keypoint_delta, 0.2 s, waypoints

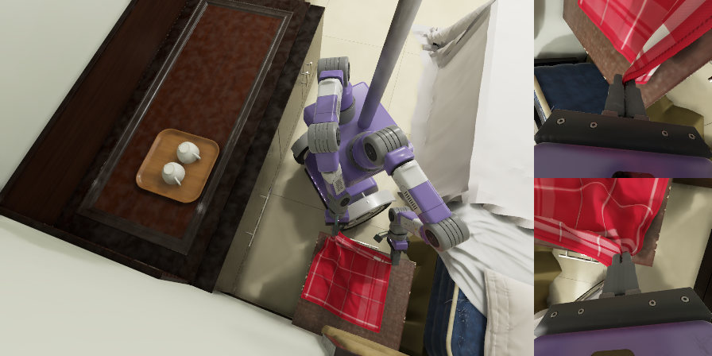R 179 1380 292, 0 91 -42, -100 0 0, 2. L 420 1405 167, 0 71 -70, -6 70 71, 6. Camera 1478, -8 93 37, 100 8 0

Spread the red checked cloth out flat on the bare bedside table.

R499500501496500499505500499 L500501501500495494499504503
